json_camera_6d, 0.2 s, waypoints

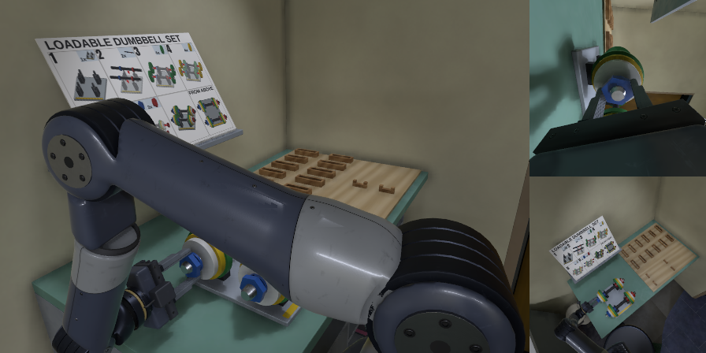R -151 178 736, 55 -33 77, -31 -93 -17, 46. Base. Camera 517, -3 -93 -37
{"arm": {"position": [-0.151, 0.178, 0.736], "rotation": [-0.775, 0.148, 0.614, -0.314, -0.934, -0.171], "gripper": 0.046}, "base": [0.000, 0.000, 0.000]}

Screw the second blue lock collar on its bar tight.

{"arm": {"position": [-0.151, 0.179, 0.736], "rotation": [-0.761, 0.182, 0.623, -0.341, -0.929, -0.146], "gripper": 0.062}, "base": [0.000, 0.000, 0.000]}
